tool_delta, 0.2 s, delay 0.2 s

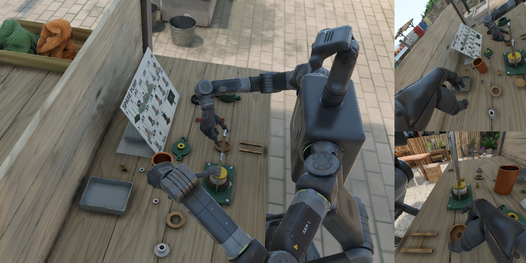R 176 1175 1135, 62 73 -28, -41 0 -91, 53, tips 15 0 124, 15 93 125, 6 43 74, -10 40 66, -21 39 60. L -32 899 655, -4 100 8, 40 9 -91, 28, tips 15 -25 124, 24 -69 126, 6 -68 125, -10 -40 66, -21 -39 59. Base. Camera 2000, 4 71 70, 100 -6 0

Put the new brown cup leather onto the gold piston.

R479498517500500500501t500500500i500500500m500500500r500500500l500500500 L500500500500500500501t500500500m501501500r500500500l500500499 B500500500
